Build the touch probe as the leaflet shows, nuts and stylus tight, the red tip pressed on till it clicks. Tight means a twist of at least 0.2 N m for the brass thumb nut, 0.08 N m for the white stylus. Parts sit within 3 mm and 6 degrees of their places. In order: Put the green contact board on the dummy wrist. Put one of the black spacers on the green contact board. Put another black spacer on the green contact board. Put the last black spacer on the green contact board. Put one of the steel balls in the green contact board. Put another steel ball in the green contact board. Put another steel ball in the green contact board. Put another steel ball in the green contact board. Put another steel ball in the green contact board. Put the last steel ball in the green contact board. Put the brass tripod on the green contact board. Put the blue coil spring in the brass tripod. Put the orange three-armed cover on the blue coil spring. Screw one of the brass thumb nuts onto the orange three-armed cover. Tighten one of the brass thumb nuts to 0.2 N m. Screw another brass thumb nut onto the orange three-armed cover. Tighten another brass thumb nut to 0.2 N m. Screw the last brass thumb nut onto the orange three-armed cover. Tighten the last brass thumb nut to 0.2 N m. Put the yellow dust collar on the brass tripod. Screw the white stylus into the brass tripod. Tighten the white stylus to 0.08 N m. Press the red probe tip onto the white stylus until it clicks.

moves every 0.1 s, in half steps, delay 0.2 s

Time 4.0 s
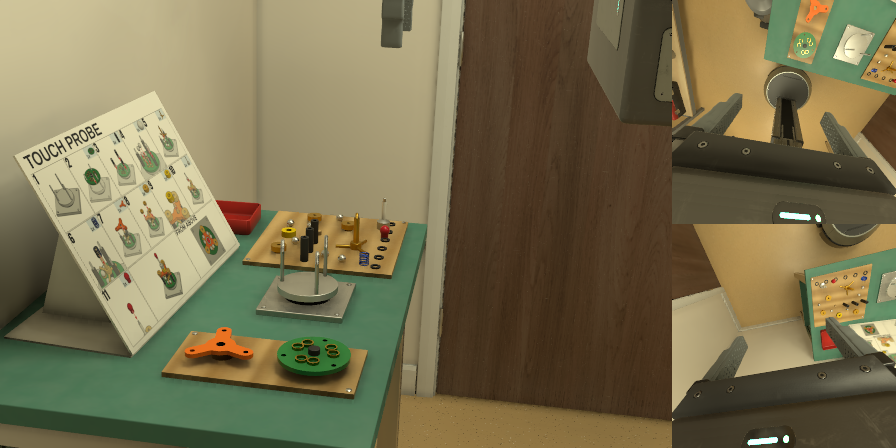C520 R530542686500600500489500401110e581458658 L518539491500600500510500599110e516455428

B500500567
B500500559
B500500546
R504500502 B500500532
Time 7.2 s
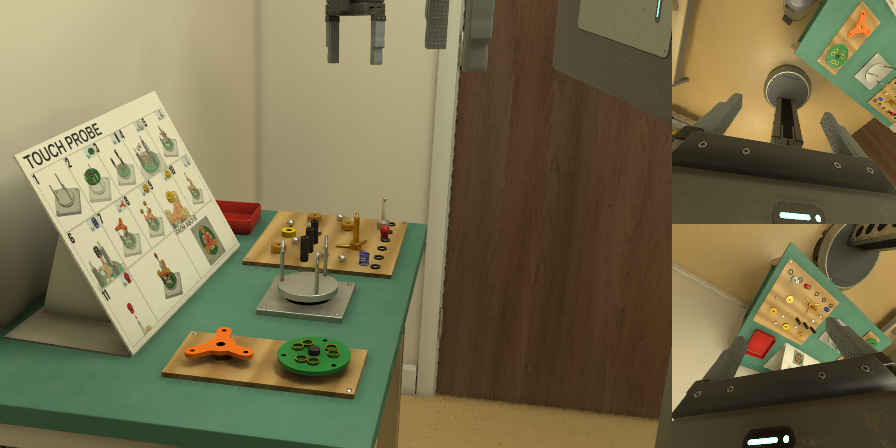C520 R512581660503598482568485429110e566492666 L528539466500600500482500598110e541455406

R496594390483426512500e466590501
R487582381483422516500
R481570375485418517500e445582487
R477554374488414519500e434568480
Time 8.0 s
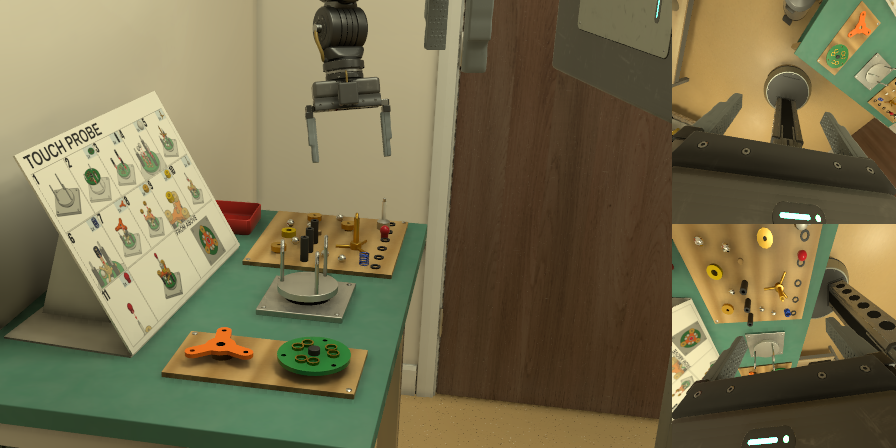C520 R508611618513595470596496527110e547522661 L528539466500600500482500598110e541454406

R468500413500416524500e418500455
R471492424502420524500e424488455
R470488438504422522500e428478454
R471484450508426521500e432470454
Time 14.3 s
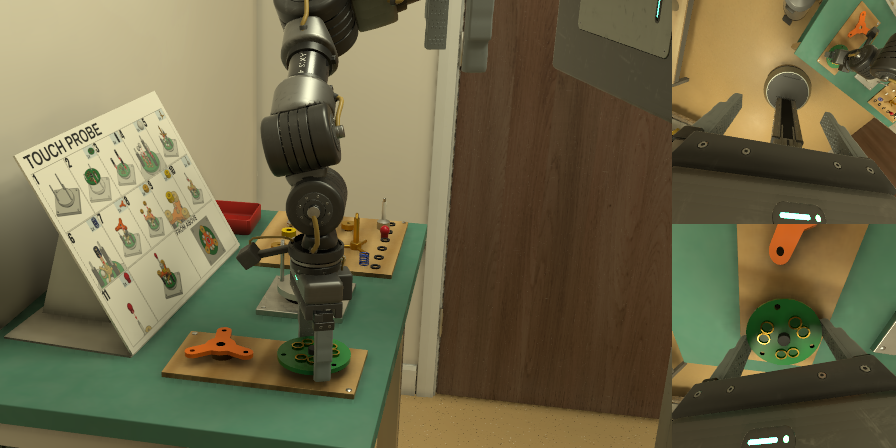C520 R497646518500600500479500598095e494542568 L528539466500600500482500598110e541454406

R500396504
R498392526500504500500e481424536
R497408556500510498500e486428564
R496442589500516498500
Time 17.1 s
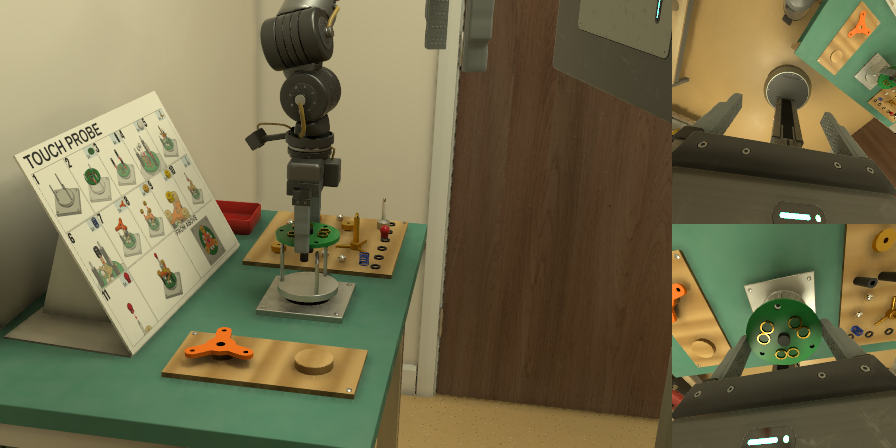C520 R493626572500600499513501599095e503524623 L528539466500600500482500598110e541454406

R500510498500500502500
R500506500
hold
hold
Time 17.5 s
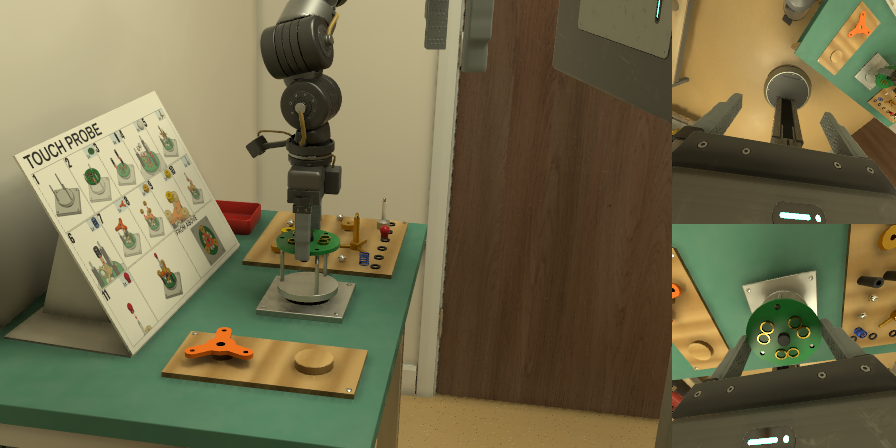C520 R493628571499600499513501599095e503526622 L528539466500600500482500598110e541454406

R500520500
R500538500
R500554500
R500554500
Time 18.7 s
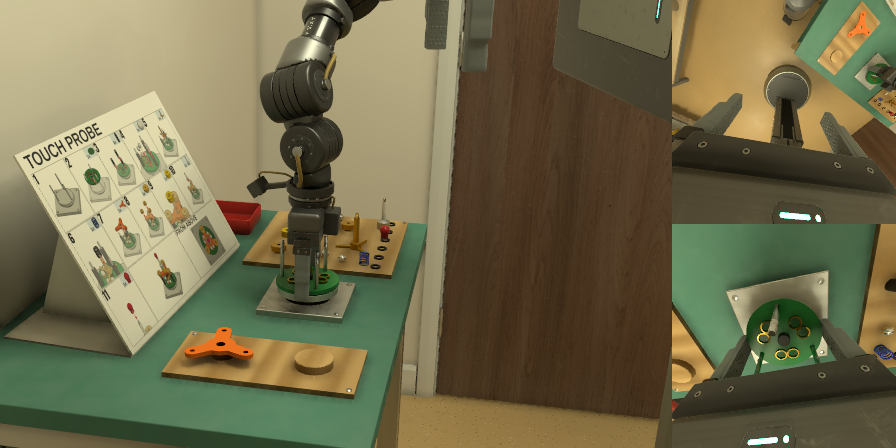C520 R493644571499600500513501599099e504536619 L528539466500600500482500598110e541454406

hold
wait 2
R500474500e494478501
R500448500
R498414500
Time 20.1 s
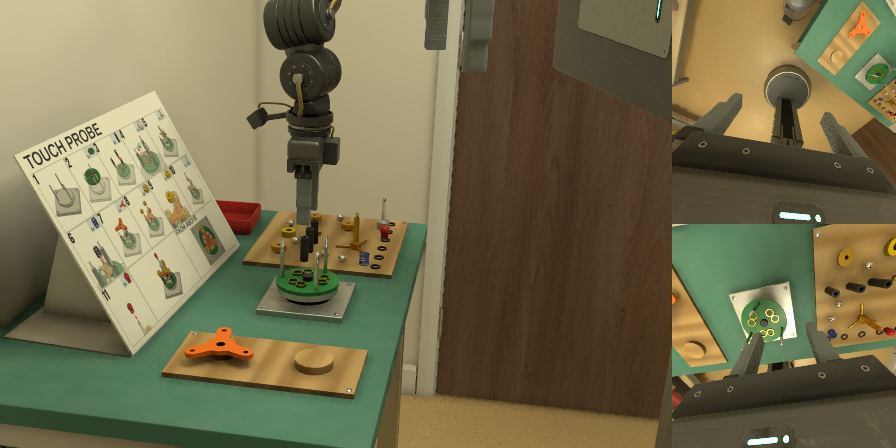C520 R492620588500600500513501599049e512519637 L528539466500600500482500598110e541454406

R498520587
R498538562
R500550540
R498552518
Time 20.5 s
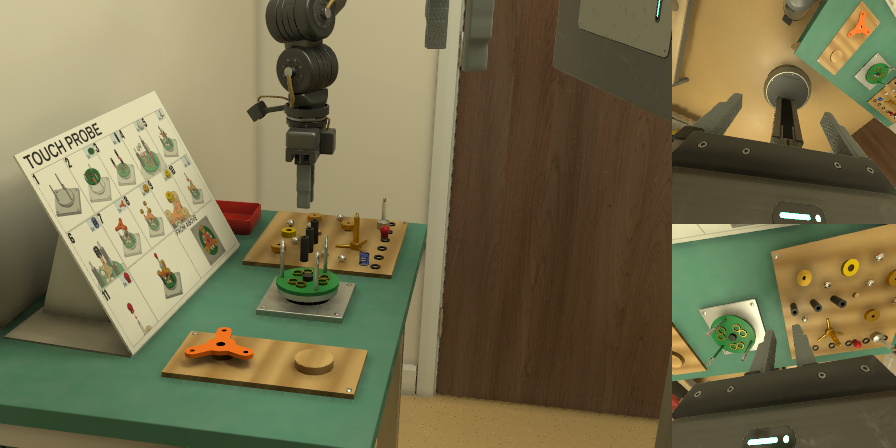C520 R491624605500600500513500599024e520519645 L528538466500600500482500598110e541454406

R499546508
R500528500
hold
hold
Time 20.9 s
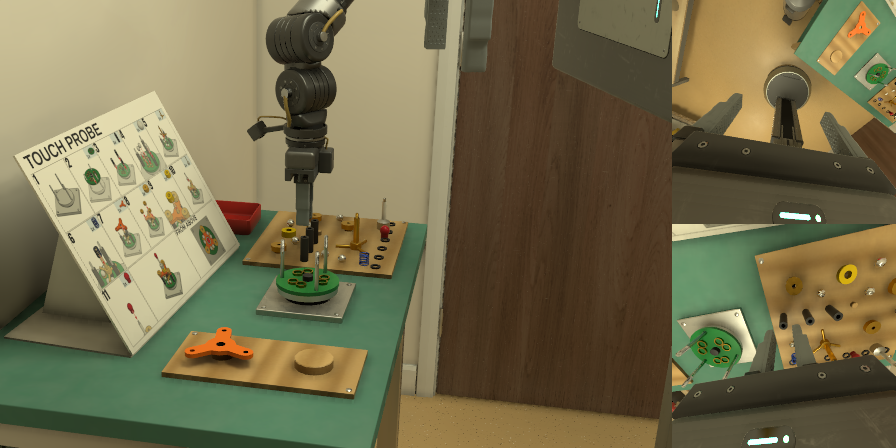C520 R491633608501600500513500599024e520523644 L528539466500600500482500598110e541454406

R500498500
hold
hold
R502518500
R502536498
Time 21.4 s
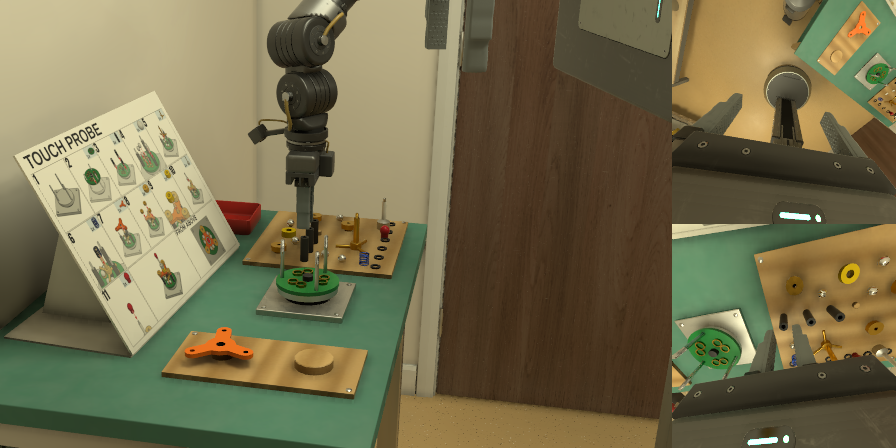C520 R491633608500600500513500599024e520523644 L528539466500600500482500598110e541454406

R504546498
R502542498
R500532500
R500524500
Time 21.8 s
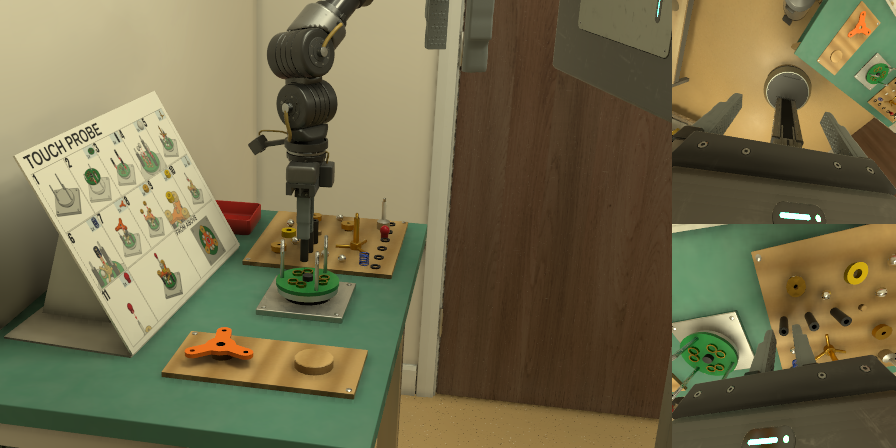C520 R491639607500600500513500599024e519528642 L528539466500600500482500598110e541454406

hold
hold
R500500500
R500500500500500500485
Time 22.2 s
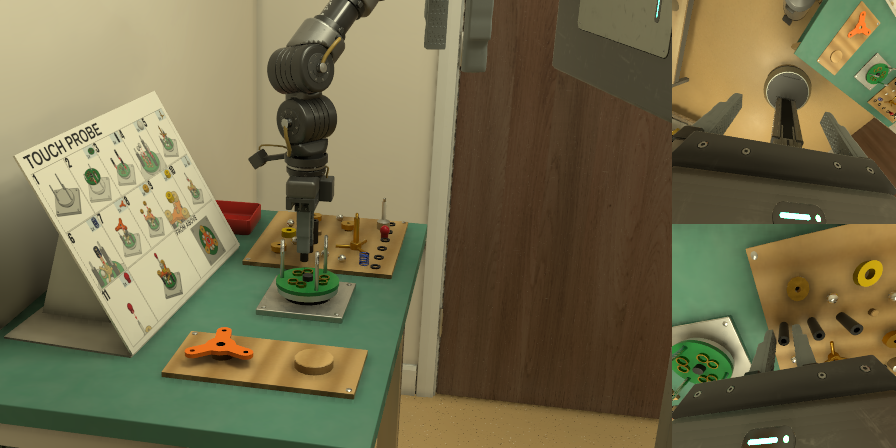C520 R491643607500600500513500599024e518530641 L528539466500600500482500598110e541454406

hold
hold
hold
hold
hold
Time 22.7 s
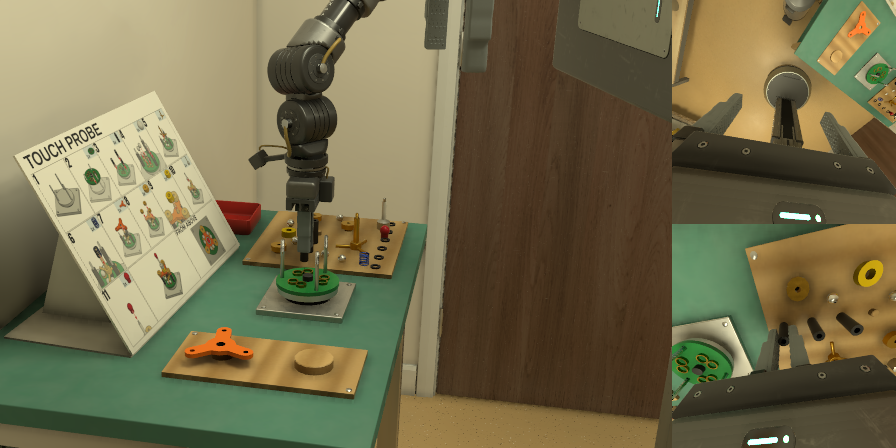C520 R491643607500600500513500599013e518530641 L528539466500600500482500598110e541454406

R500500500500500500495
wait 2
R500476496
R499452488
R491432465e488464497
R486428437e470464479
R480428415e454466460
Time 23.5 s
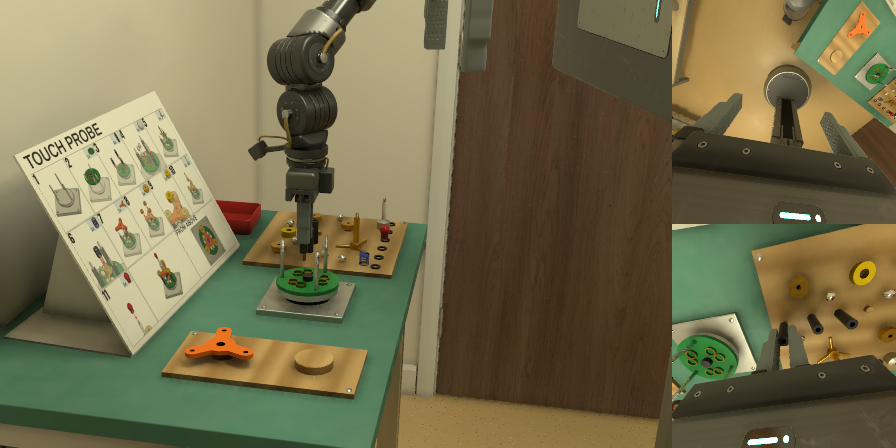C520 R490635604500600499513501599013e518526642 L528538466500600500482500598110e541454406

R480430407
R479432405
R480432407
R480444415
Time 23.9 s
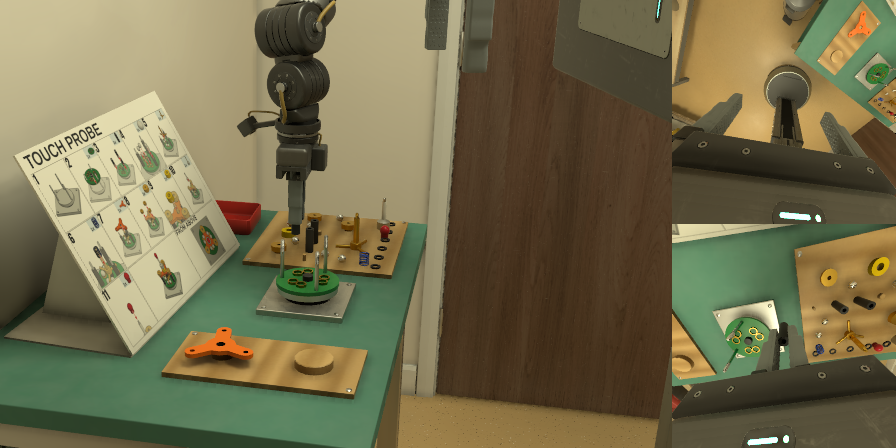C520 R487623588500600500513500599013e510520634 L528539466500600500482500598110e541454406

R485464425
R489496449
R494520474
R497524494
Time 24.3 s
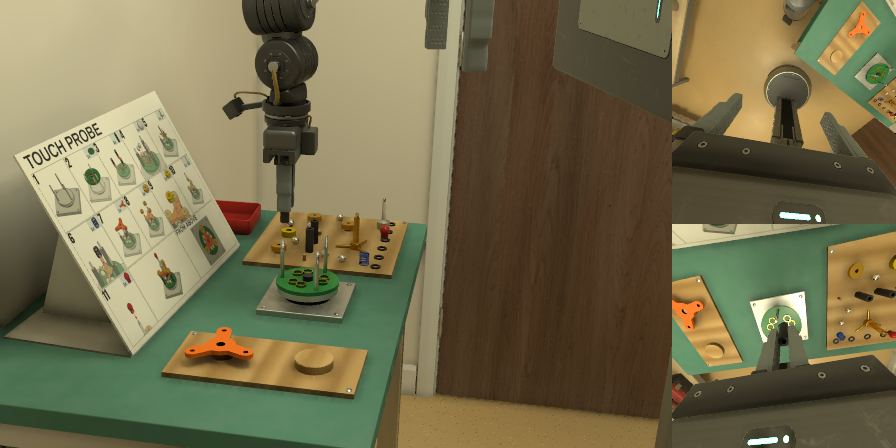C520 R484615574500600500513500599013e502517624 L528538466500600500482500598110e541454406

R500512500
hold
hold
hold
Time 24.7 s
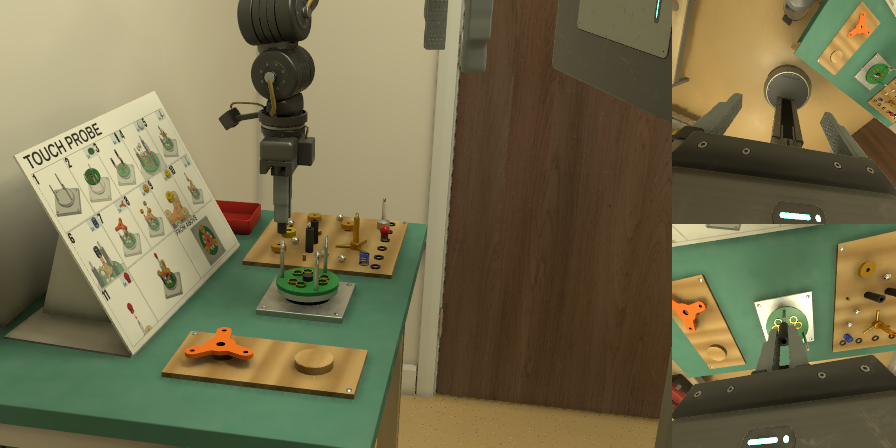C520 R483618573500600500513500599013e502519623 L528539466500600500482500598110e541454406

hold
R500508500
R500514500500500502500
R500518500
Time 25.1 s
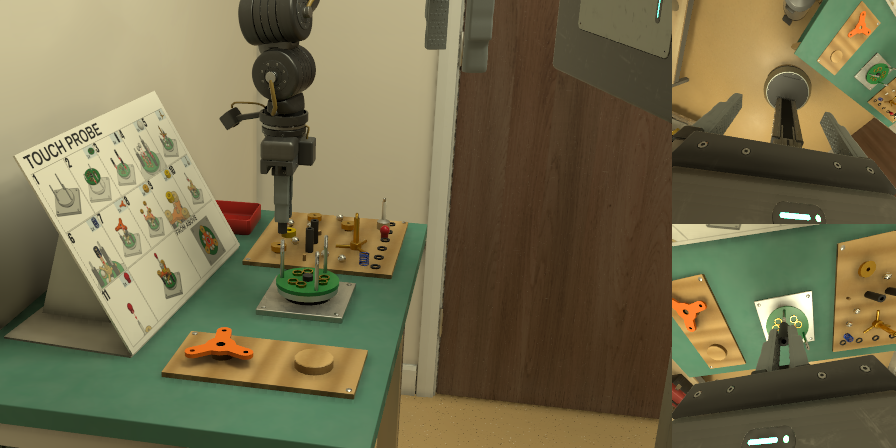C520 R483618573500600500513500599013e502519623 L528539466500600500482500598110e541454406

R500514500
R500512500
R500510500
R500508500
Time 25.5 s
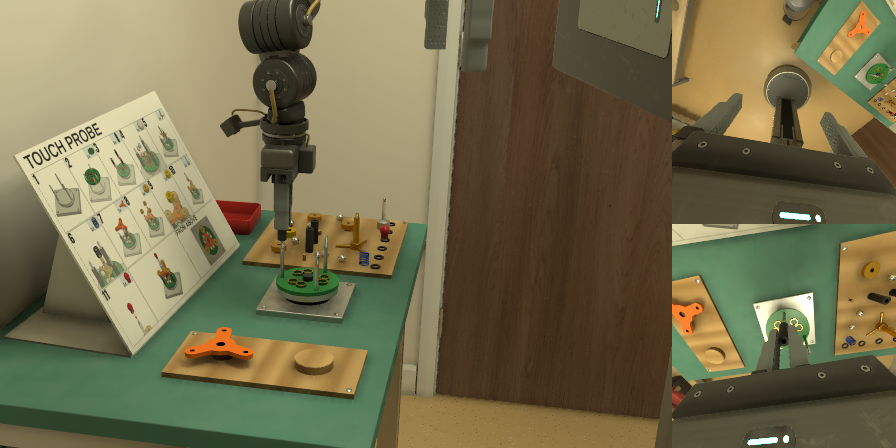C520 R483621573499600500513500599013e502521622 L528539466500600500482500598110e541454406

hold
hold
R500500500
hold
R500510500
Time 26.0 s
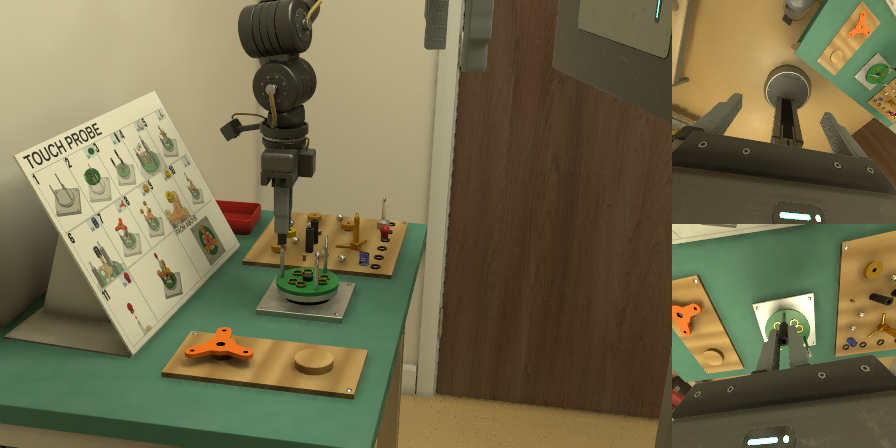C520 R483623573499600500513500599013e502522622 L528539466500600500482500598110e541454406

R500526500
R500542500
R500550500
R500550500e499528488
R500540500e499520490
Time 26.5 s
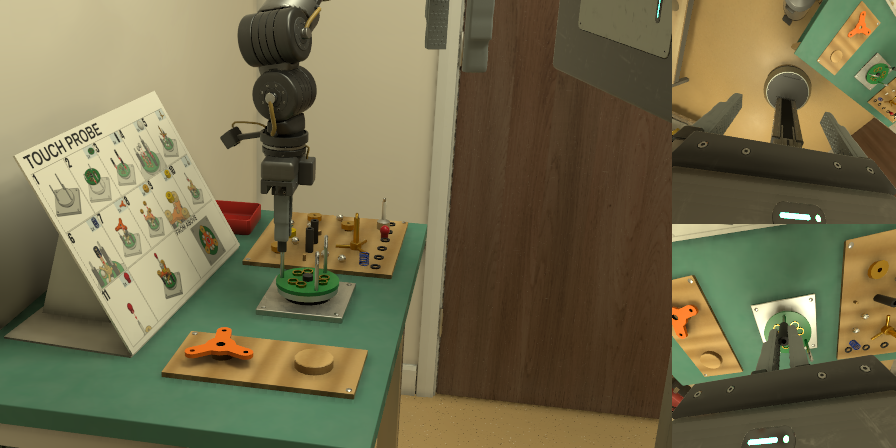C520 R483628573500600500513500599013e502526621 L528538466500600500482500598110e541454406

R500530500e499514492
R500520500
R500514500
hold
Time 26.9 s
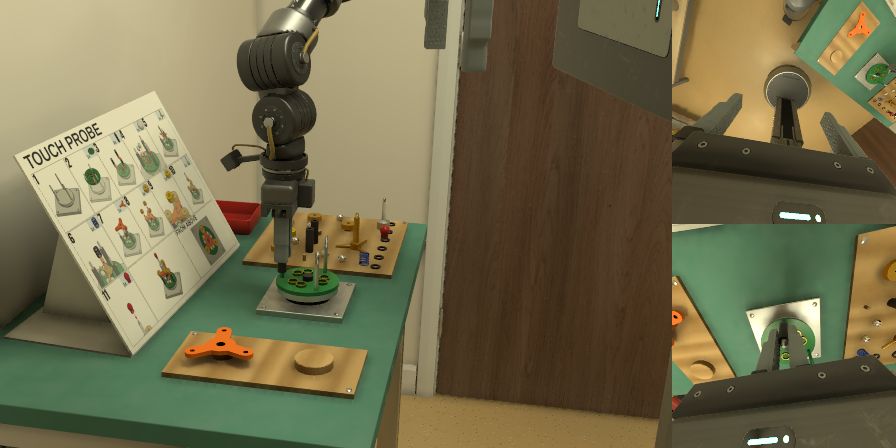C520 R483635573499600500513500599013e502529619 L528539466500600500482500598110e541454406

R500502500500498500510
R500500500500498500509
R500500500500500500500
hold
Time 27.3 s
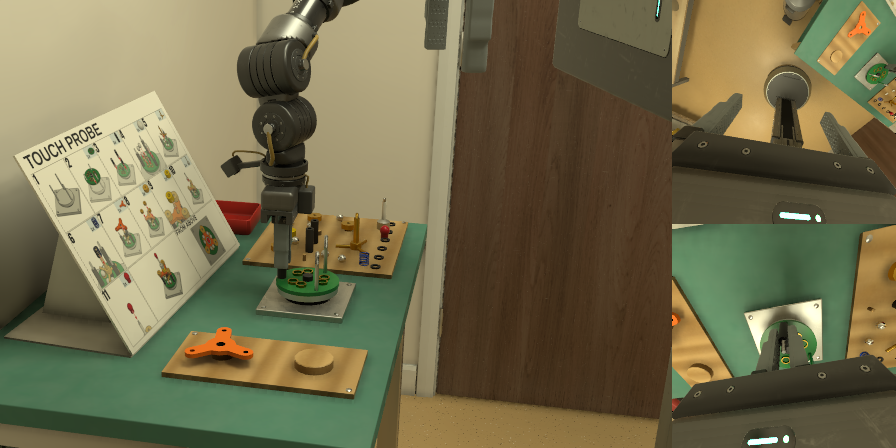C520 R483637573499600500513500599013e502530619 L528539466500600500482500598110e541454406

hold
hold
R500476500
R500452502
R501424508
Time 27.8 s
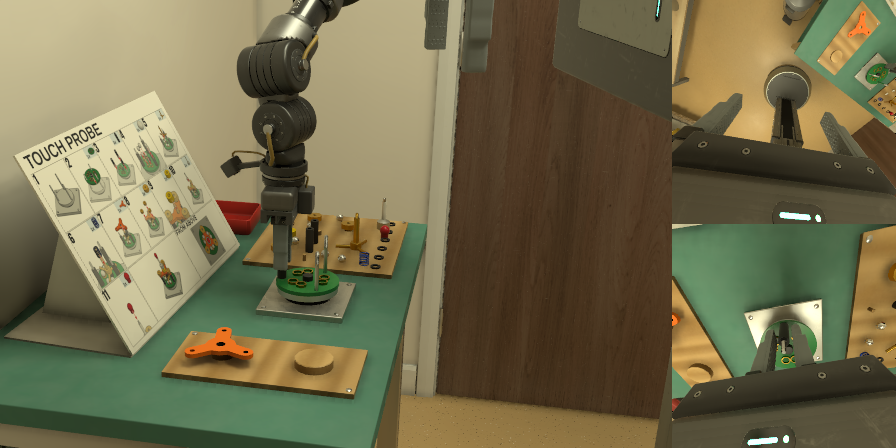C520 R483637573500600500513500599022e502529619 L528539466500600500482500598110e541454406

R506416522
R513440551
R519482583
R525518604
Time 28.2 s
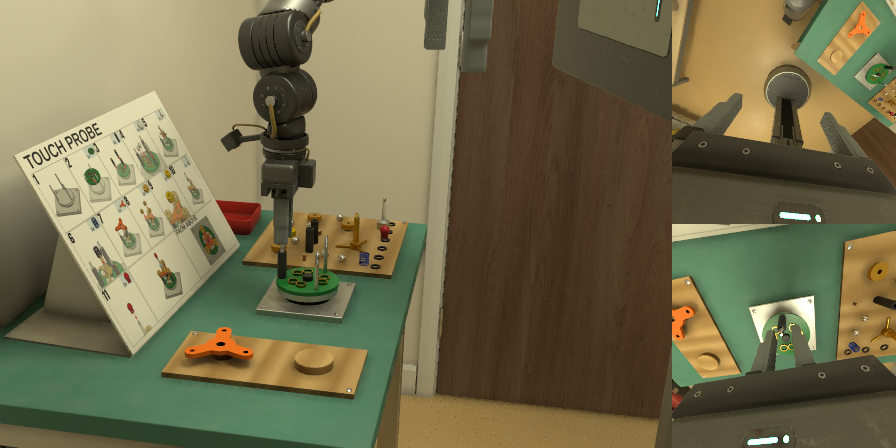C520 R484623576499600500513501599022e504521626 L528539466500600500482500598110e541454406

R524530608e556500569
R524536608
R521534605500500500503
R525532598
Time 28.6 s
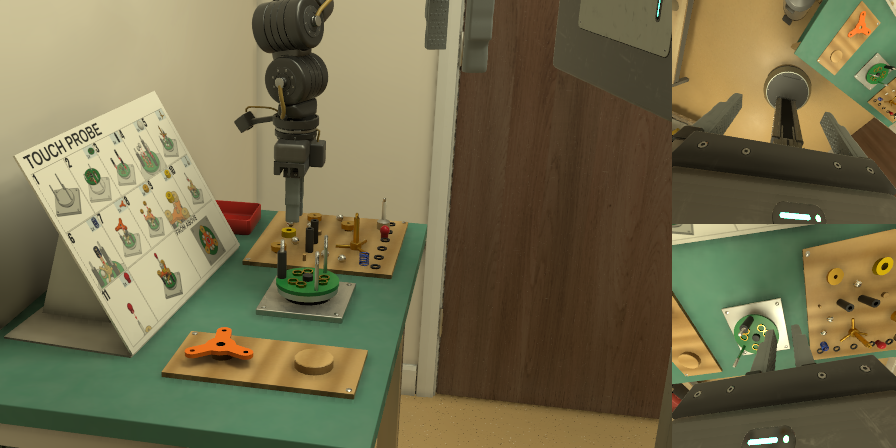C520 R488625595500600500513500599022e515521639 L528539466500600500482500598110e541454406

R522528588
R516524569
R510518549
R504510526
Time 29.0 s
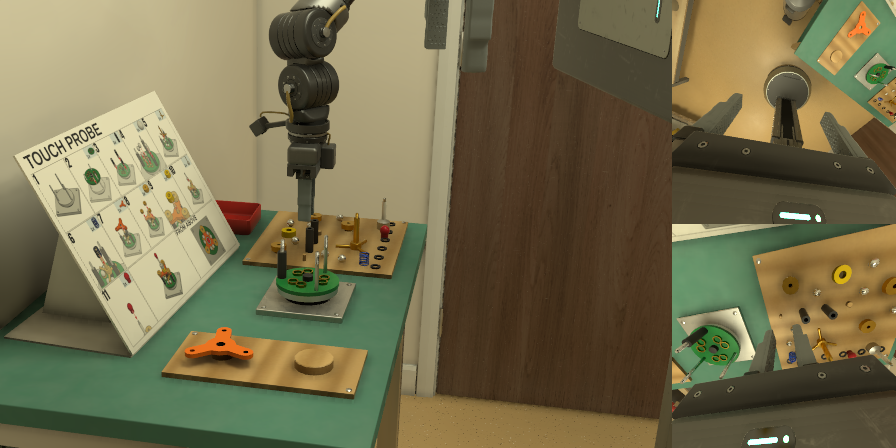C520 R492632614500600500513500599025e524522648 L528538466500600500482500598110e541454406

R501502510
hold
hold
hold
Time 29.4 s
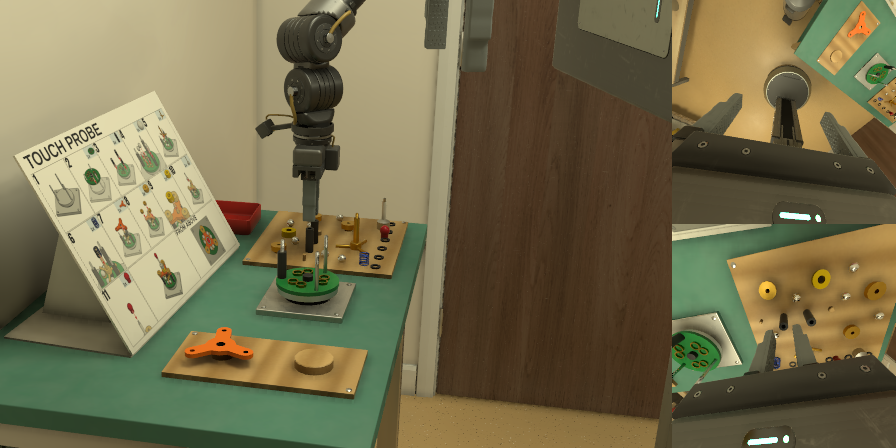C520 R493633618500600500513500599025e526522649 L528539466500600500482500598110e541454406

hold
R500518498
R500534498
R500546498
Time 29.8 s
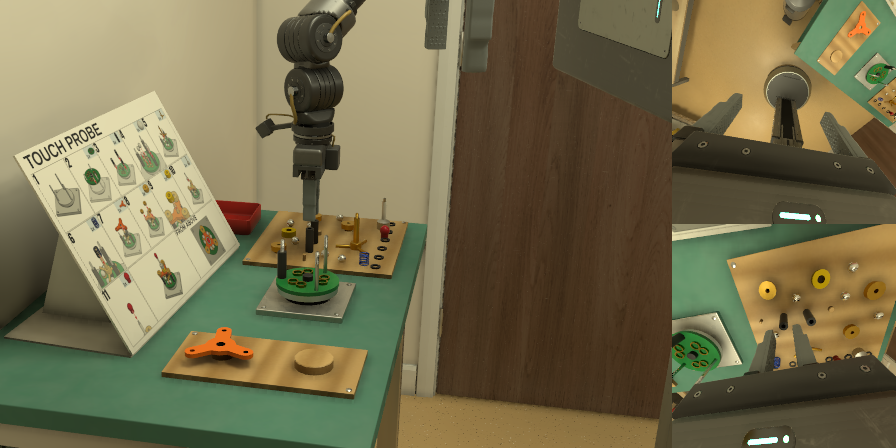C520 R493634618500600500513500599025e526523649 L528538466500600500482500598110e541454406

R500542500
R500534500
R500524500
R500512500500500500500
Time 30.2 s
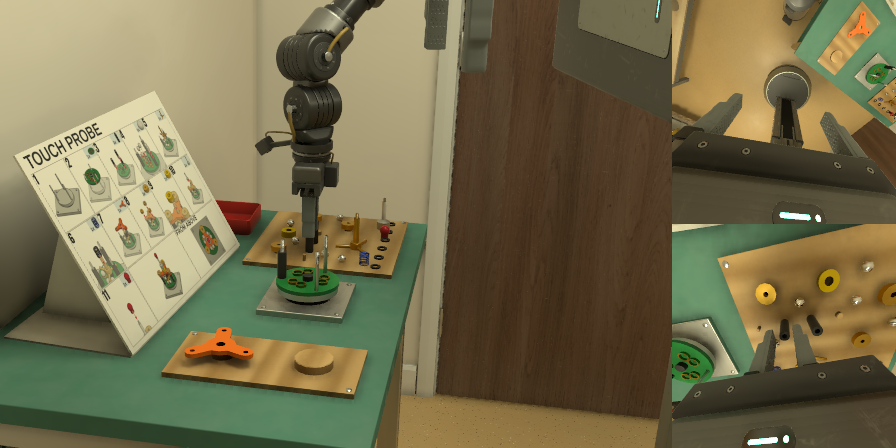C520 R493642618500600500513500599025e524527647 L528539466500600500482500598110e541454406

hold
hold
R500500500500500500484
hold
hold
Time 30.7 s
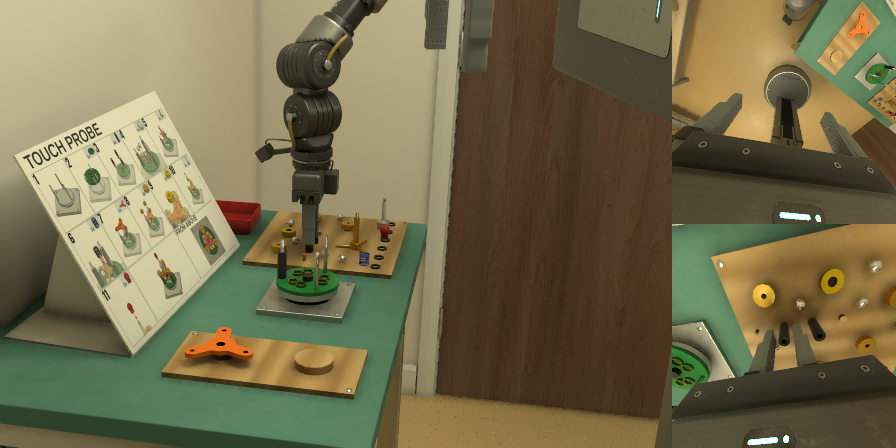C520 R493643618500600500513500599025e524528646 L528539466500600500482500598110e541454406

hold
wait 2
R502476496500500500495e500484504
R501450488e501468508
R502432458
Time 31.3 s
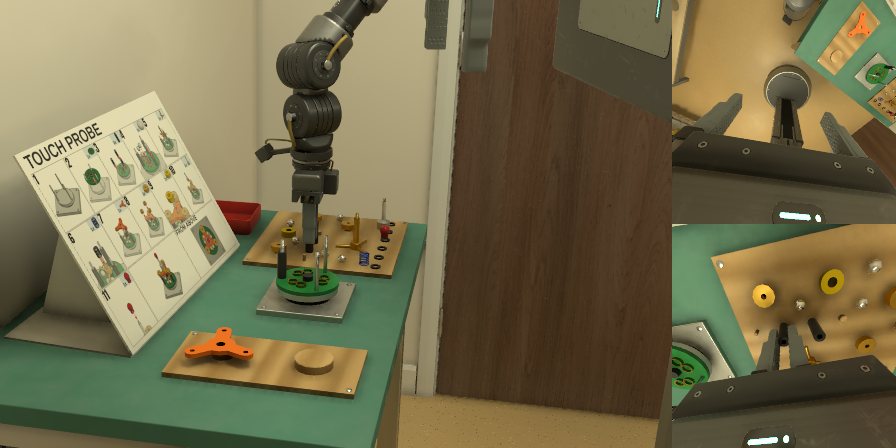C520 R493643618500600500513500599013e524528646 L528539466500600500482500598110e541454406

R506430427
R506432405
R505434399
R505438397
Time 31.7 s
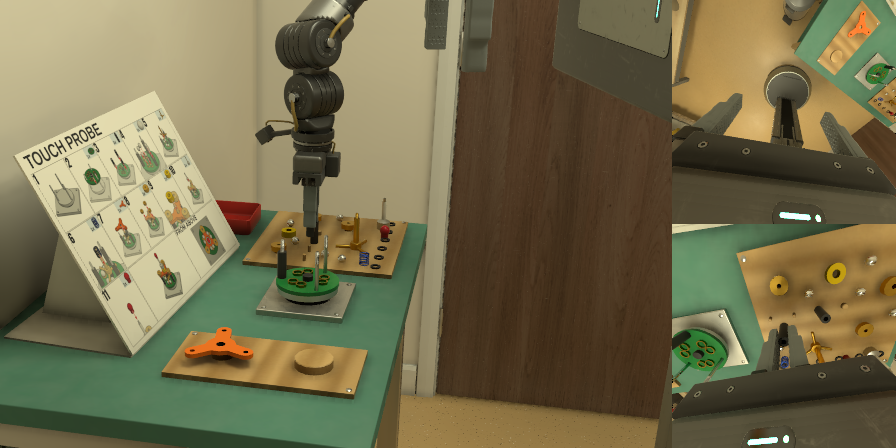C520 R494630606499600500513500599013e521522645 L528538466500600500482500598110e541454406

R507438399
R507436399e442474439
R507436401e440466431
R507438399e441466429
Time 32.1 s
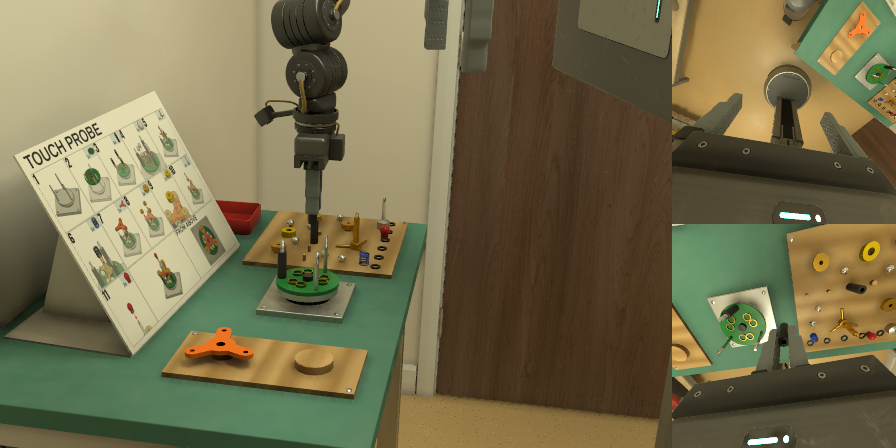C520 R495619589500600500513500599013e512518637 L528539466500600500482500598110e541454406

R507442399
R506466411
R504496427
R504530453500500500500
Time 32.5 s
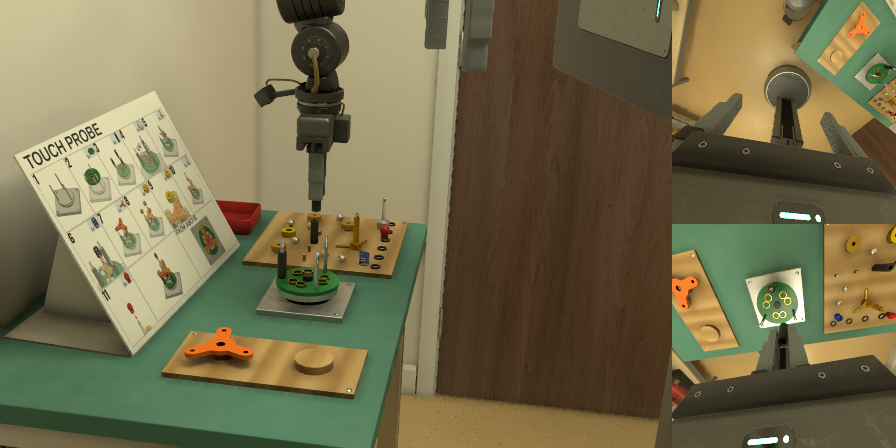C520 R496607570500600500513500599013e501512623 L528539466500600500482500598110e541454406

R502552478
R502556496
R500548500
R500528500
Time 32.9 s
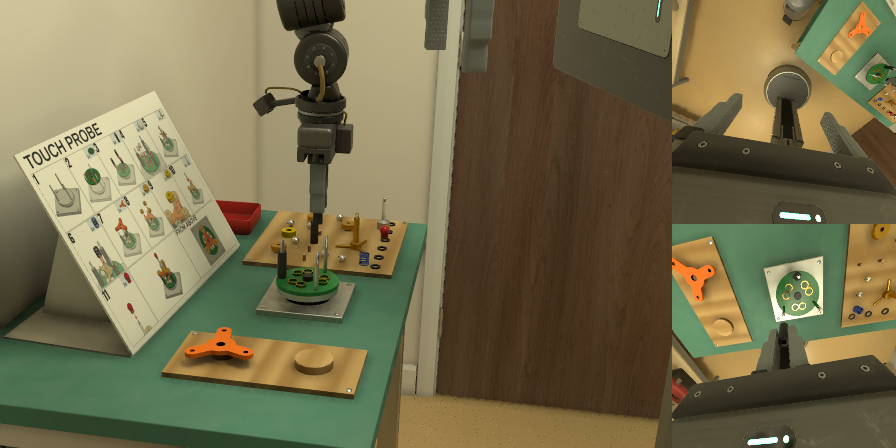C520 R496613562500600500513500599013e498518616 L528539466500600500482500598110e541454406

hold
hold
hold
hold
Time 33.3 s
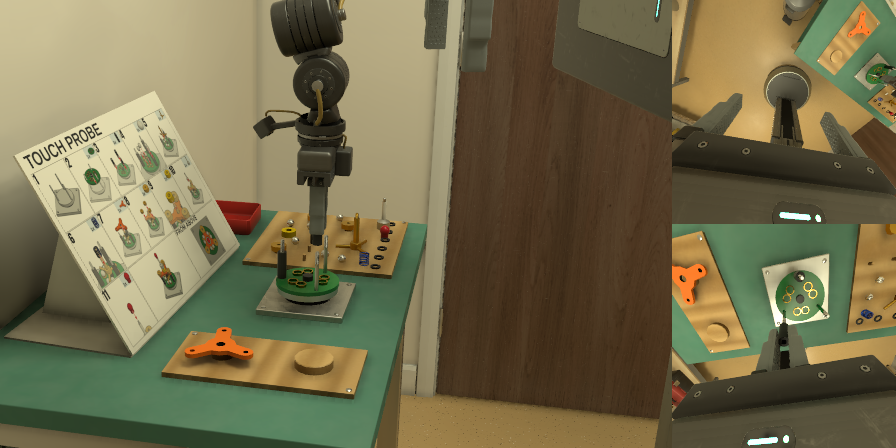C520 R496618562500600500513500599013e498521615 L528539466500600500482500598110e541454406

R500508502
R500516502
R500518500
R500514498
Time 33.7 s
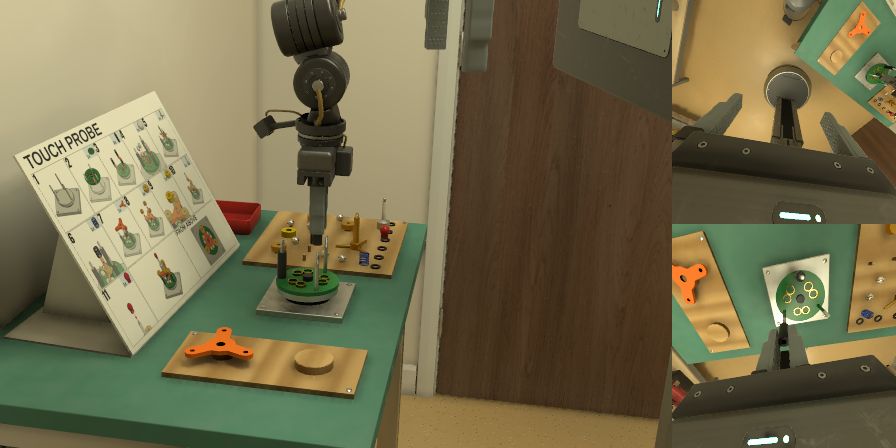C520 R496619562500600500513500599013e499522615 L528539466500600500482500598110e541454406

R500512500
R500512500500500502500
hold
hold
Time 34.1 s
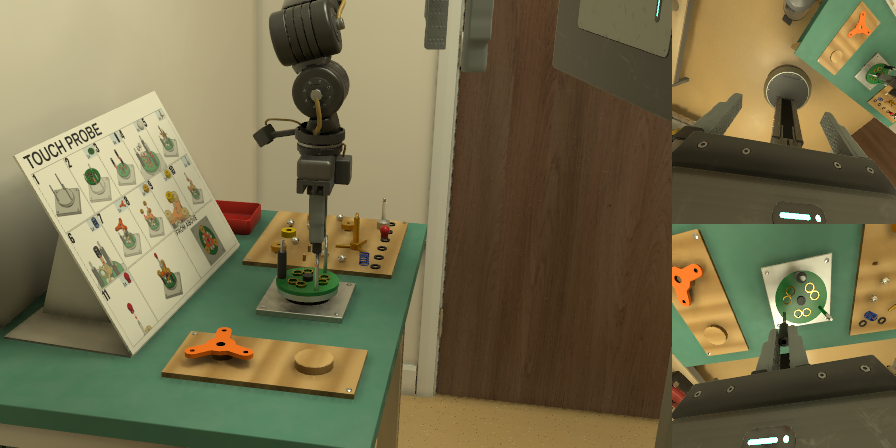C520 R496622562500600500513500599013e499524615 L528539466500600500482500598110e541454406

R500500500
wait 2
R500518500
R500534500
R500550500e501528492
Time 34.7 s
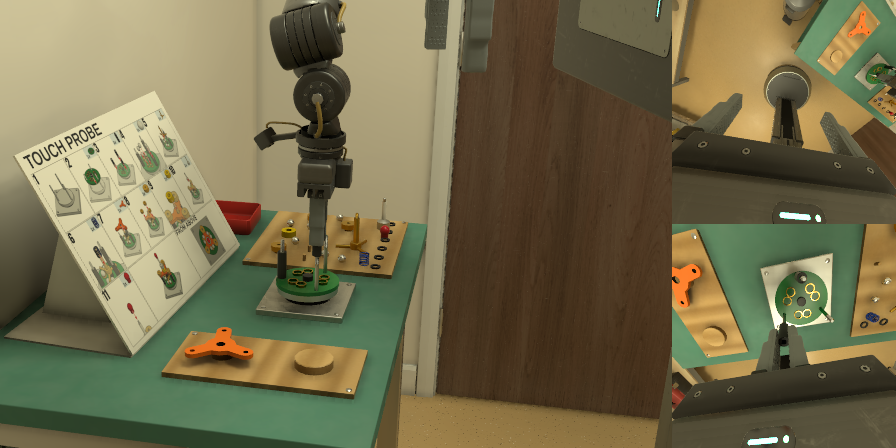C520 R496623562499600500513500599013e499525615 L528539466500600500482500598110e541454406

R500550500
R500546500
R500534500
R500524500
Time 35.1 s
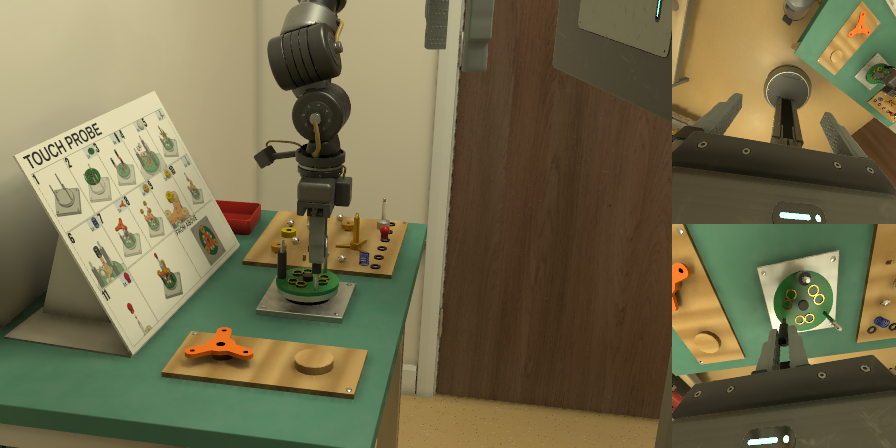C520 R496632562499600500513500599013e499530613 L528539466500600500482500598110e541454406

R500516500
R500510500
R500504500500500500510
R500500500500500500509
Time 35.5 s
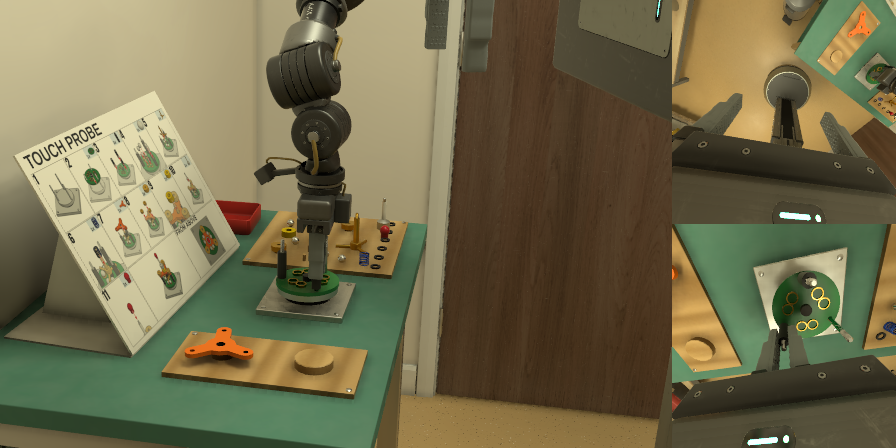C520 R496636562499600500513500599013e500533613 L528539466500600500482500598110e541454406

hold
hold
hold
hold
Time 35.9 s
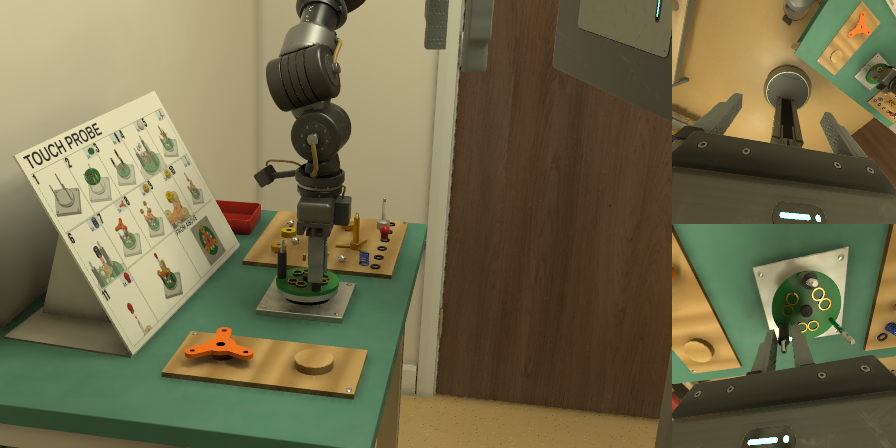C520 R496637562499600500513500599022e500533613 L528539466500600500482500598110e541454406

R500476500
R500450500
R500420502
R501408510
R500422540e512436547
